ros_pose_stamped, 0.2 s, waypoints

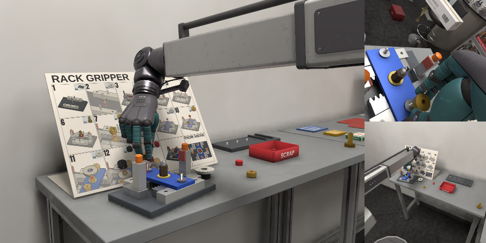R 752 32 85, -1 0 -100, -58 82 1, 18, tips 15 26 121, 23 58 122, 6 60 123, -8 28 64, -17 31 57. Camera 165 490 280, 71 -69 -16, -70 -72 -1
pose: {position: {x: 0.7524, y: 0.0319, z: 0.0854}, orientation: {x: 0.302, y: -0.953, z: -0.002, w: 0.003}}
gripper: {position: 0.0182}
thumb: {thumb_x: 0.0146, thumb_y: 0.0257, thumb_z: 0.1213}
index: {index_x: 0.0232, index_y: 0.0582, index_z: 0.1220}
middle: {middle_x: 0.0057, middle_y: 0.0596, middle_z: 0.1226}
ring: {ring_x: -0.0076, ring_y: 0.0283, ring_z: 0.0642}
little: {little_x: -0.0169, little_y: 0.0310, little_z: 0.0566}

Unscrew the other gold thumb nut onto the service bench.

pose: {position: {x: 0.7518, y: 0.0333, z: 0.0870}, orientation: {x: 0.302, y: -0.953, z: -0.002, w: 0.003}}
gripper: {position: 0.0039}
thumb: {thumb_x: 0.0154, thumb_y: 0.0348, thumb_z: 0.1190}
index: {index_x: 0.0224, index_y: 0.0527, index_z: 0.1204}
middle: {middle_x: 0.0058, middle_y: 0.0545, middle_z: 0.1206}
ring: {ring_x: -0.0078, ring_y: 0.0283, ring_z: 0.0628}
little: {little_x: -0.0156, little_y: 0.0301, little_z: 0.0590}
